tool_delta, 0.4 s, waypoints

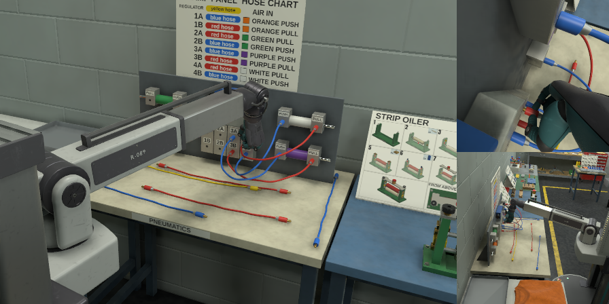R 78 599 1557, -50 63 59, 61 74 -27, 0, tips 16 37 105, 19 58 103, 7 32 70, -8 28 65, -17 31 57. Base. Camera 719, 2 38 93, 100 -4 0

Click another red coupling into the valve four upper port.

R507497504500500500500t506527476i505477480m500500501r500500498l500500501 B500500500
